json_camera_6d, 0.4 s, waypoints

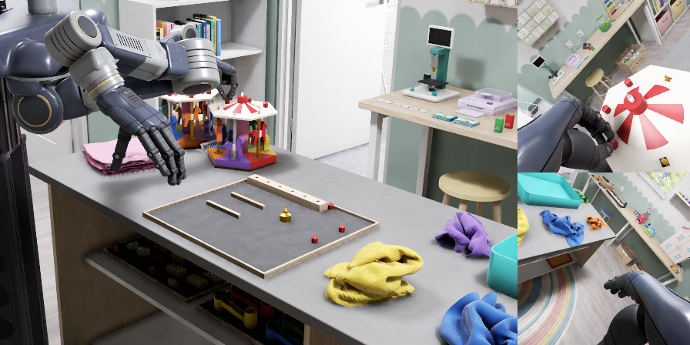R -182 -5 1226, -1 94 35, 93 13 -34, 96, tips 15 -12 123, 21 106 124, 4 106 125, -13 107 122, -28 104 102. L -106 -246 2404, 6 92 39, -91 21 -36, 0, tips 15 -42 124, 25 -58 126, 6 -57 126, -10 -40 64, -21 -39 58. Base. Camera 816, 2 -94 -35
{"right": {"position": [-0.182, -0.005, 1.226], "rotation": [0.366, -0.320, 0.874, 0.931, 0.133, -0.341], "gripper": 0.096, "thumb": [0.015, -0.012, 0.123], "index": [0.021, 0.106, 0.124], "middle": [0.004, 0.106, 0.125], "ring": [-0.013, 0.107, 0.122], "little": [-0.028, 0.104, 0.102]}, "left": {"position": [-0.106, -0.246, 2.404], "rotation": [0.411, 0.331, -0.849, -0.909, 0.212, -0.357], "gripper": 0.000, "thumb": [0.015, -0.042, 0.124], "index": [0.025, -0.058, 0.126], "middle": [0.006, -0.057, 0.126], "ring": [-0.010, -0.040, 0.064], "little": [-0.021, -0.039, 0.058]}, "base": [0.000, 0.000, 0.000]}

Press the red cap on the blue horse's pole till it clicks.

{"right": {"position": [-0.184, -0.005, 1.224], "rotation": [0.366, -0.322, 0.873, 0.930, 0.133, -0.342], "gripper": 0.096, "thumb": [0.015, -0.012, 0.123], "index": [0.021, 0.106, 0.124], "middle": [0.004, 0.106, 0.125], "ring": [-0.013, 0.107, 0.122], "little": [-0.028, 0.104, 0.102]}, "left": {"position": [-0.106, -0.239, 2.405], "rotation": [0.412, 0.485, -0.771, -0.911, 0.210, -0.355], "gripper": 0.022, "thumb": [0.015, -0.032, 0.124], "index": [0.024, -0.064, 0.125], "middle": [0.006, -0.061, 0.125], "ring": [-0.010, -0.040, 0.066], "little": [-0.021, -0.039, 0.059]}, "base": [0.000, 0.000, 0.000]}
